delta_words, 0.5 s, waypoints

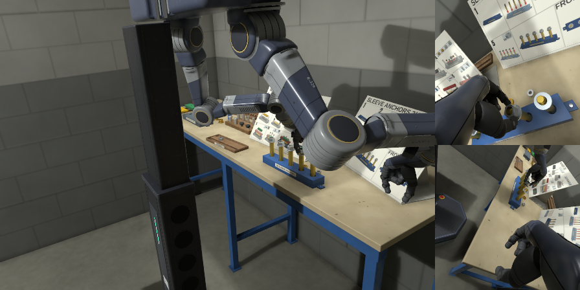R 439 452 727, 0 100 0, -35 0 94, 23, tips 16 20 124, 15 73 125, 7 43 74, -10 41 66, -21 39 60. L 287 469 1125, 0 100 1, -78 0 -62, 10, tips 15 -29 124, 15 -65 126, 6 -43 74, -10 -40 66, -21 -39 60. Base. Camera 595, -3 35 93, 100 8 0

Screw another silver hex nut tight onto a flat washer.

R down 1 tipaway 0 close 1t500500500i501499500m500500500r500500500l500500500 L near 1 cw 2 close 10t501489497i501510497m500500495r500500495l501499496 B500500500
